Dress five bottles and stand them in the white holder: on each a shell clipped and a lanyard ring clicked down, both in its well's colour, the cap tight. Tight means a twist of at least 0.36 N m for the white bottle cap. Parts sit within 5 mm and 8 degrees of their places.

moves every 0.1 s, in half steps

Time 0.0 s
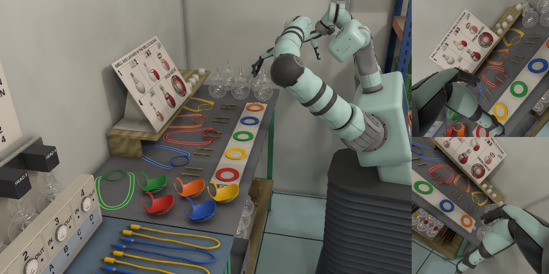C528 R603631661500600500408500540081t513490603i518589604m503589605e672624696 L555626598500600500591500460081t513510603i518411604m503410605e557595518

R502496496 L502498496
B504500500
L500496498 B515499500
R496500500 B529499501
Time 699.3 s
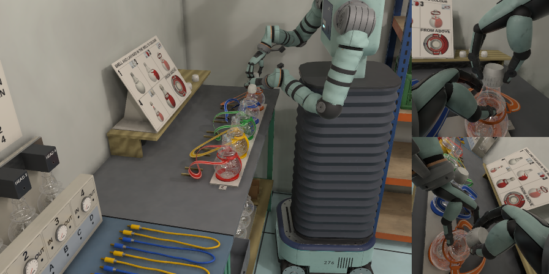C528 R554661692500600499412500452027t505518604i521555605m506560605e616636761 L554673689505564577599509486039t514485605i519438606m507430605e610655587

Rt517542479m498477490
hold
R498496502502504500500t518542479
R500496500502510500500
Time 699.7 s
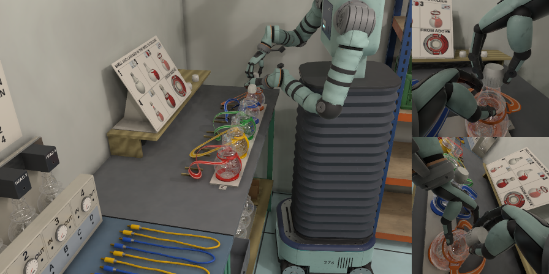C528 R554661692500600500412500452026t507518604i521556605m502558605e616636761 L554673689505564577599509486038t514485604i519438606m507430605e609655587

R500496500500516500500
R498496500500520500500t517542478i496480492m503480491
R498496500500520500500
R498496500500520500500
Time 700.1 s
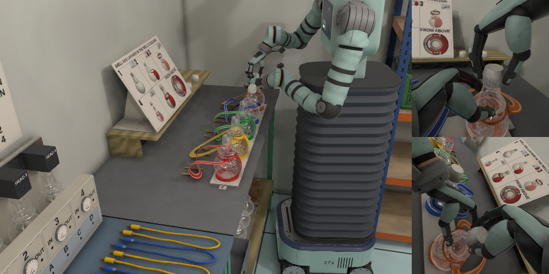C528 R554661692500600499407500463027t507518604i522556605m504559605e617639759 L554672689506564576599508485038t512485604i520438606m507430605e609655587

R500496500500520500500
R500496500502514500500
Rt519543478i495479492m499478490
R498496500500504500500
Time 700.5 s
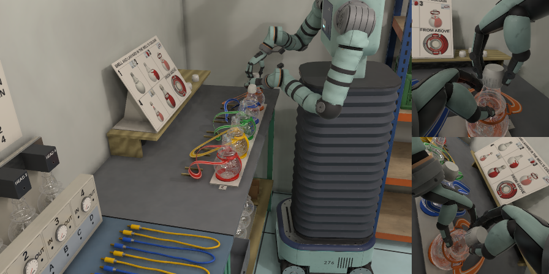C528 R554661692500600500404500470026t507518604i522555605m505559605e617640757 L554672689506564576599508485038t512485604i520438606m507430605e609655587

hold
Rt520543477i493479491
hold
hold
R500496502500510500500
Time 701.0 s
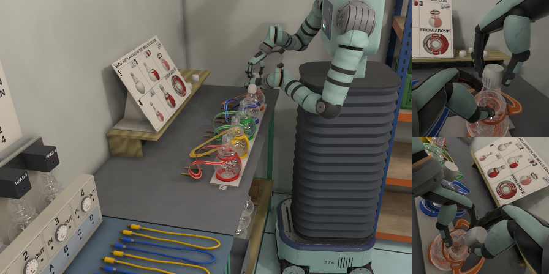C528 R554661692500600500404500470028t508517604i519557605m505558605e617640757 L554672689506564576599508485038t512485604i520438606m507430605e609655587

R500498500500514500500i500479492m499480491
R500498498500516500500 Lt505464486i498522493m498519495
R500498498500516498500 Lt506469489i499518494m498515495
Rt511544477i498477491m500484492 Lt505474492i499515495m498513496
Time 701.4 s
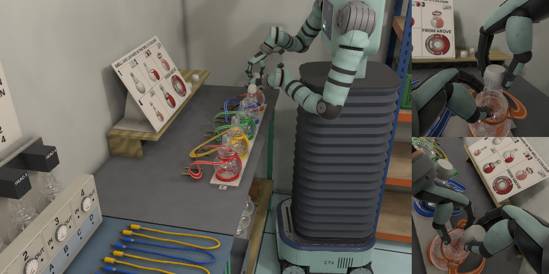C528 R554661692500600500402500480027t516516605i520558605m504555605e617642754 L554672688506564576599508486034t509483604i520440605m507433605e609655586

Lt505480495i499512497m498510498
Lt505485497i499510498m498507499
Lt505491499i499507499m499504500
Lt504497500i500505499m499502500
Lt504500500i500503499m499500500
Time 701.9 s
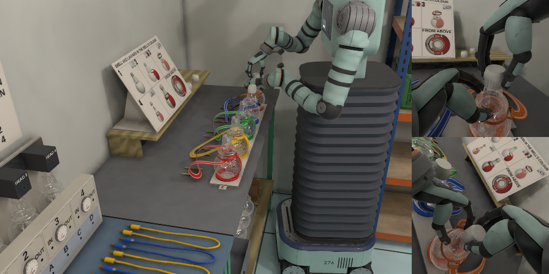C528 R554661692500600500402500481027t516517605i520558605m503554604e617643754 L554672688506565576599508486035t509484604i520439606m506432605e609655586

Rt509544477m502486493 L500498502500500500500
hold
R502498498500502500500t500541479i497474489m501489494 Lt503495500i499505499m500502499
Rt496540480 Lt503495500m500501500
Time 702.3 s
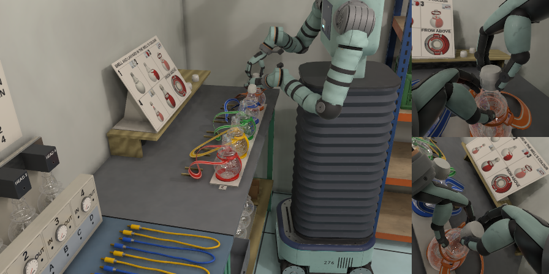C528 R554661693500600500402500482025t527519604i521559606m505552603e617643753 L554672688506565576599508486041t510489604i520438605m505432605e609655586

hold
Rt495541480i493472488m500490495 L502496498500500500500
Lt501491500i500506500m500503500
Lt501490499m500504499
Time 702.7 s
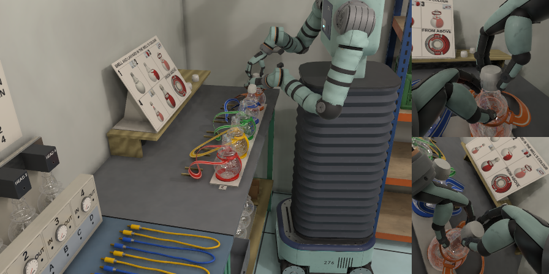C528 R554661692500600500402500482025t524519604i520560605m504553603e617643753 L554672688506565576599508486041t512489604i519439605m505432605e609655586

Rt495540480i497473489 L502498500t501489499i500507499
Rt494538483i498477492m501490496
Rt492531488i500481494m501494498 Lt501495500i500501500m500498501
Rt490526491i503485496m502496499 Lt501505501i500489501m500490502
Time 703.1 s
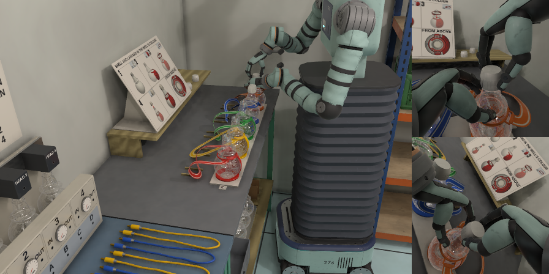C528 R554661692500600500402500482025t523519604i517560605m504553603e617643753 L554672688506565576599508486039t512488604i520439606m505435604e609655586

Rt488523493i501486497m502498500 Lt501513500i500482500m500485501
Rt490520494 Lt500515500i500481499m500487500
Rt495511497i499489498m501497499 Li500489498
Rt500510498i498490498 Lt500504499i500496499
